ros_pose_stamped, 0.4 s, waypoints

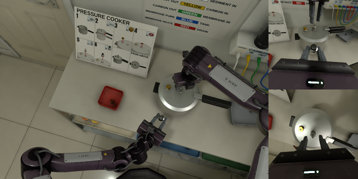R 589 -215 1010, 0 0 -100, 13 -99 -1, 40. L 458 -104 976, 70 -58 -43, -64 -77 1, 28. Camera 259 37 1912, 35 -3 -94, -8 -100 0
right_pose: {position: {x: 0.5893, y: -0.2146, z: 1.0103}, orientation: {x: -0.998, y: -0.066, z: 0.001, w: 0.002}}
right_gripper: {position: 0.0405}
left_pose: {position: {x: 0.4579, y: -0.1043, z: 0.9756}, orientation: {x: 0.795, y: -0.285, z: 0.503, w: 0.184}}
left_gripper: {position: 0.0276}

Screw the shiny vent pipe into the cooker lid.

right_pose: {position: {x: 0.5830, y: -0.2342, z: 1.0508}, orientation: {x: -0.999, y: -0.054, z: 0.000, w: 0.003}}
left_pose: {position: {x: 0.4581, y: -0.1039, z: 0.9763}, orientation: {x: 0.795, y: -0.285, z: 0.504, w: 0.184}}
left_gripper: {position: 0.0197}
